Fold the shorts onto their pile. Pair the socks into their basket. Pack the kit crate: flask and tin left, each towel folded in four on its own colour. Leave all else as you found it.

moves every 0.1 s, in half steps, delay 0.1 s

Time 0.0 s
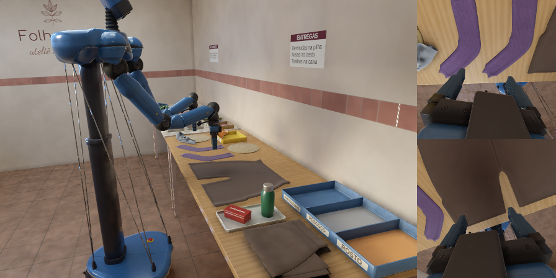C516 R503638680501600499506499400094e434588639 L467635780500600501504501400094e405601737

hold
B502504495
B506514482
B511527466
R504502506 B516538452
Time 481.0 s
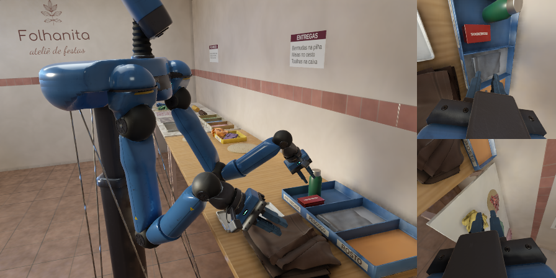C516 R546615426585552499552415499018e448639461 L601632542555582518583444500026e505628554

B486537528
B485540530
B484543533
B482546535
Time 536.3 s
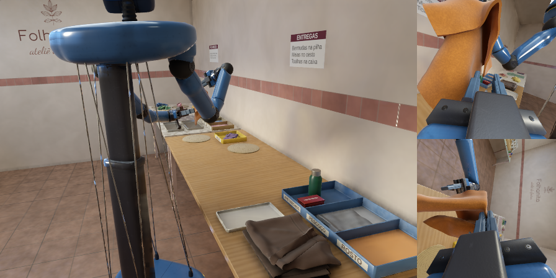C516 R480552726425544549463410524006e498581647 L469590719574473439437501423029e394580687

L504500496498500496500
hold
L498500498500500500500
hold
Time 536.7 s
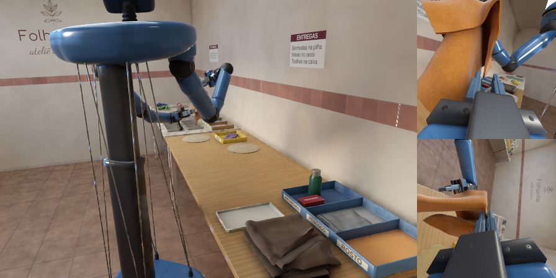C516 R481552726425544549463410524006e498581647 L470590718573469439436501423026e395579687

hold
hold
hold
hold
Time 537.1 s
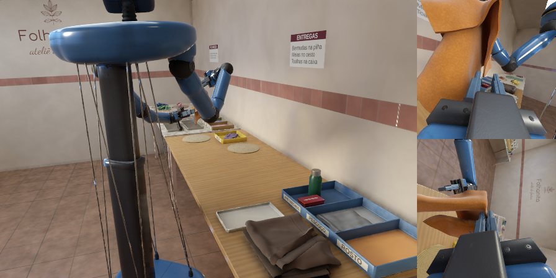C516 R480552726425544549463410524006e498581647 L469590718573469439436501423026e395579687

hold
hold
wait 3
L504498498
L508496495
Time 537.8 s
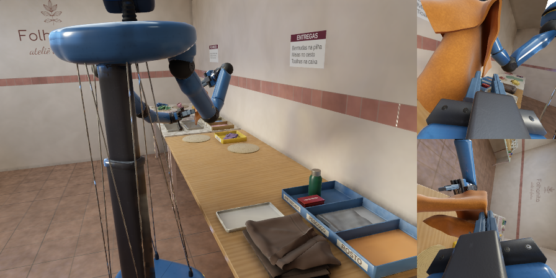C516 R480552726425544549463410524006e498581647 L469590718573469439436501423026e395579687

L513496491
L513494489
L513492489
L515494489
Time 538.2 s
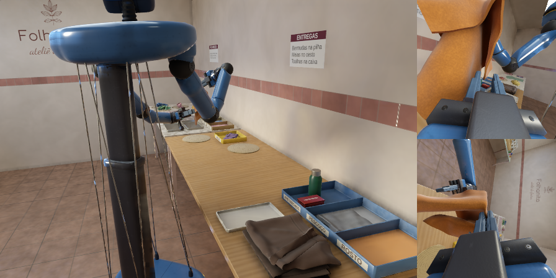C516 R481552726425544549463410524006e498581647 L472589716573469439436501423026e396580686

L515494491
L512494493
L510496495
L506498494
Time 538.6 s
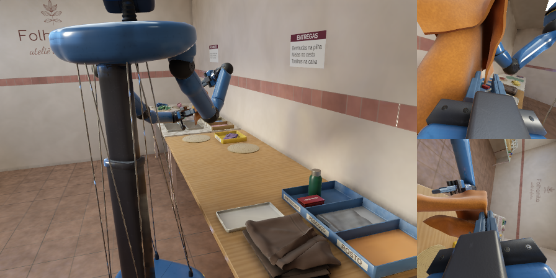C516 R481552726425544549463410524006e498581647 L475588714573469439436501423026e397581684

hold
hold
L500498500
L500498500500500500494
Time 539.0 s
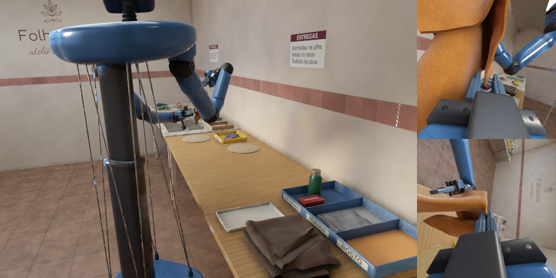C516 R481552726425544549463410524006e498581647 L476588714573469439436501423026e397581684

hold
hold
hold
L500500500500500500495
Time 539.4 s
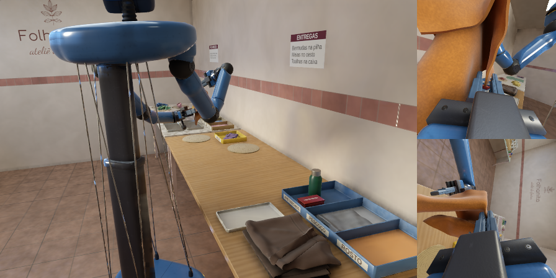C516 R481552726425544549463410524006e498581647 L476587714573469439436501423020e397581684

hold
hold
hold
L500498498500500500495
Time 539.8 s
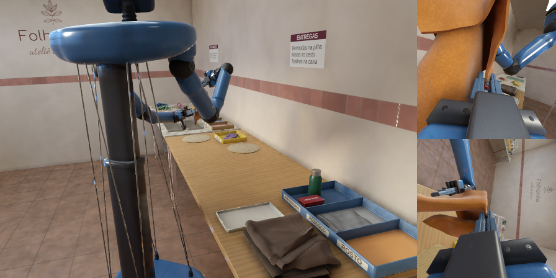C516 R480552726425544549463410524006e498581647 L476588714573469439436501423015e397581684

hold
hold
L498500500
L498500500500500500497
hold
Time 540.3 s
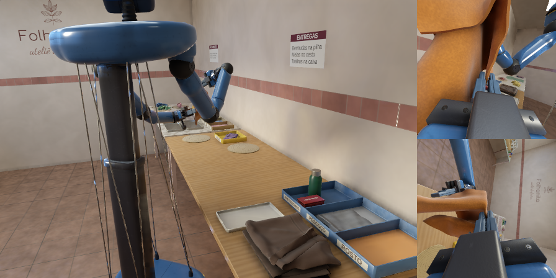C516 R481552726425544549463410524006e498581647 L476588714573469439436501423010e397581684

hold
hold
L500500500500500500495
hold
hold
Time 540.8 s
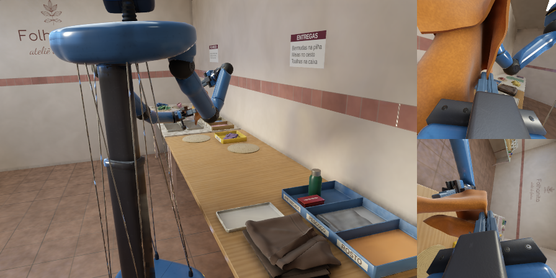C516 R481552726425544549463410524006e498581647 L476588714573469439436501423003e397581684

L500498498
hold
hold
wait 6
R502502498500502500500 L494496504506496502500
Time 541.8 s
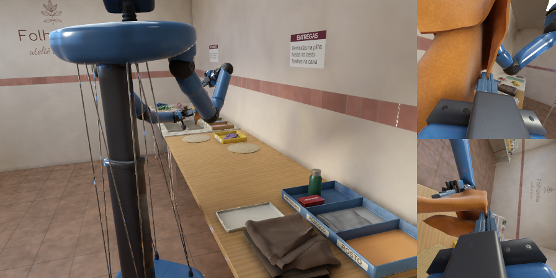C516 R481552726425544549463410524006e498581647 L476587714573469439436501423003e397581684

R504504500500504500500 L490492507510492505500
R504506500500506498500 L483488509514490507500
R502506498500506498500 L479486513517488509500
R504506498500506500500 L477486513521484511500
